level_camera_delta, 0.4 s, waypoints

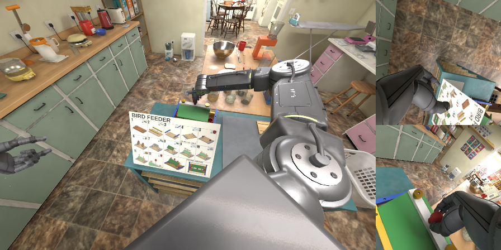R 43 502 575, -1 100 0, -15 0 99, 21, tips 12 23 104, 18 57 105, 3 57 106, -11 50 103, -23 52 92. L -424 328 178, 60 40 69, 32 -91 25, 25, tips 13 -13 105, 13 -66 106, 6 -37 62, -8 -34 56, -18 -33 50. Base. Head -35 52. Camera 684, 0 79 61, 100 0 0

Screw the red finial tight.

R500500500500568499485t503513497i499491498m501494498r500501500l501500500 L500500500500500500501t500500500i500500500m500500500r500500499l500500500 B500500500 E501500
